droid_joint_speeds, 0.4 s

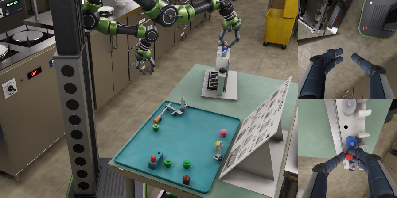R joints -33 44 54 -26 -71 -131, 671 114 1120, -5 3 -100, -97 23 6, 6, tips 0 -12 145, 12 9 145, -12 15 147. L joints 2 -27 109 0 -110 0, 249 228 910, 19 1 -98, -98 -4 -19, 20, tips 0 19 145, 12 -18 147, -12 -18 147. Torso joints 841. Base. Camera 260 -1524 1772, 0 86 -51, 100 0 0

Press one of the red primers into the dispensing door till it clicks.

[0.00, 0.00, 0.00, 0.00, 0.00, 0.00, 0.90, 0.000, -0.018, 0.004, 0.000, 0.013, 0.003, 0.000, 0.019, 0.004, 0.00, 0.00, 0.00, 0.00, 0.00, 0.00, 0.83, 0.000, 0.000, 0.000, 0.000, 0.000, 0.000, 0.000, 0.000, 0.000, 0.000, 0.000, 0.000, 0.000]
